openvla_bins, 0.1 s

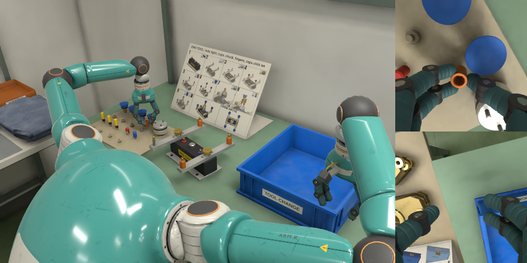R 318 167 835, 5 85 52, -61 -39 69, 51, tips 0 -34 145, 12 34 147, -12 34 147. L -204 -43 1495, 4 85 52, 99 -12 12, 8, tips 0 13 145, 12 -14 146, -12 -10 146. Camera 774, -4 -85 -52

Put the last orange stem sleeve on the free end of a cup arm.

128 128 128 128 128 128 102 128 128 128 128 128 128 128 128 128 129 122 115 129 133 133 0 128 128 128 128 128 128 128 128 128
